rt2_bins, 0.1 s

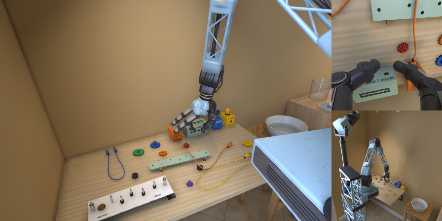R 592 250 107, 14 15 -98, -3 99 14, 23, tips 0 -24 176, 30 124 157, 0 22 178, -30 124 157. Camera -198 491 610, 90 -9 -43, -14 -99 -7

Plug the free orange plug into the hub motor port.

0 123 107 128 122 133 106 216 128 128 128 128 128 128 128 128 128 128 128 128
